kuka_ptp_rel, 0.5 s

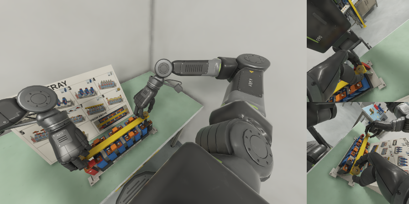R joints 116 80 -114 126 120 -61 -52, 315 -239 123, 0 0 -100, 1 100 0, 28, tips 14 26 124, 24 69 126, 6 68 125, -10 40 58, -22 40 53. L joints 97 22 -94 101 128 -96 -104, 313 55 124, 0 0 -100, 100 -7 0, 28, tips 15 -24 125, 24 -68 126, 6 -67 125, -10 -40 59, -21 -40 53. Torso joints 262. Base. Head -42 45. Camera 83 -58 530, 48 -47 -74, -67 -74 4

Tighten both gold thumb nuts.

R: PTP_REL {A1 -3.93, A2 -20.02, A3 1.21, A4 -13.06, A5 9.69, A6 -26.24, A7 -47.94}
R: GRIP(26.1)
R: SET_thumb({thumb_x 0.7, thumb_y 1.3, thumb_z 0.0})
R: SET_index({index_x -1.4, index_y 0.6, index_z -0.6})
R: SET_middle({middle_x 0.0, middle_y 1.1, middle_z 0.3})
R: SET_ring({ring_x 0.1, ring_y 0.0, ring_z 7.5})
R: SET_little({little_x -0.4, little_y -1.1, little_z 6.2})
L: PTP_REL {A1 2.83, A2 17.45, A3 -3.45, A4 15.09, A5 -5.82, A6 32.46, A7 44.15}
L: GRIP(25.8)
L: SET_thumb({thumb_x -0.2, thumb_y -3.2, thumb_z 0.0})
L: SET_index({index_x 0.2, index_y -0.3, index_z -0.1})
L: SET_middle({middle_x 0.0, middle_y -0.9, middle_z 0.1})
L: SET_ring({ring_x 0.1, ring_y 0.0, ring_z 7.4})
L: SET_little({little_x -0.4, little_y 0.8, little_z 6.8})
SET_torso({t1 1.0})
